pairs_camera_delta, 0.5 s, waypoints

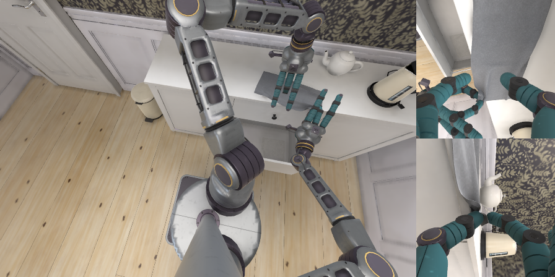R 618 -169 972, 42 -84 34, 0 -37 -93, 4, tips 0 -19 230, 37 148 220, 0 13 232, -37 146 220. L 436 -303 907, 22 36 91, 38 -89 26, 60, tips 0 45 232, 37 -163 208, 0 -43 234, -37 -164 206. Camera 1735, 0 -37 -93

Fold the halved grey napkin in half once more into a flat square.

R: position x=-1 y=+4 z=+2 grip=-4 thumb thumb_x=+0 thumb_y=+9 thumb_z=-4 index index_x=+0 index_y=-4 index_z=+3 middle middle_x=+0 middle_y=-12 middle_z=-5 ring ring_x=+0 ring_y=-20 ring_z=+12 | L: position x=+0 y=+0 z=+0 grip=+1 thumb thumb_x=+0 thumb_y=+0 thumb_z=+0 index index_x=+0 index_y=-1 index_z=-1 middle middle_x=+0 middle_y=+0 middle_z=+0 ring ring_x=+0 ring_y=-1 ring_z=+0
